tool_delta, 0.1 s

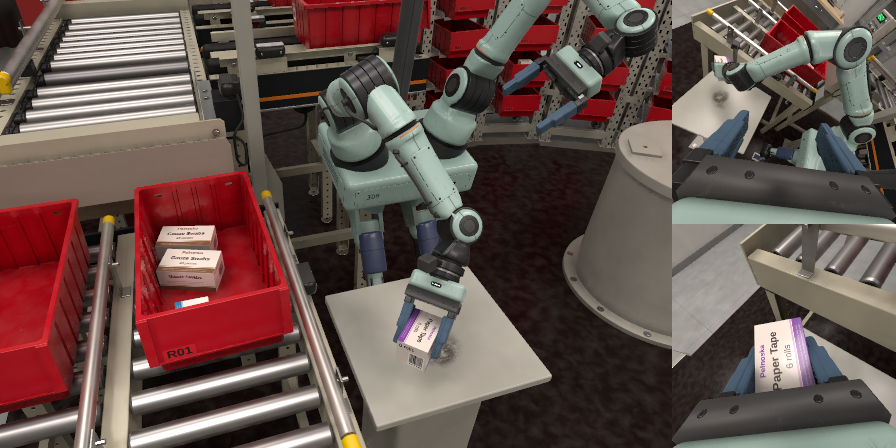R 146 680 551, -36 67 -65, -88 0 48, 59. L 356 372 855, -81 55 -19, -44 -37 82, 94. Camera 787, 0 60 80, 100 0 0

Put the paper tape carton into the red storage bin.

R506502497502500499490 L500500500
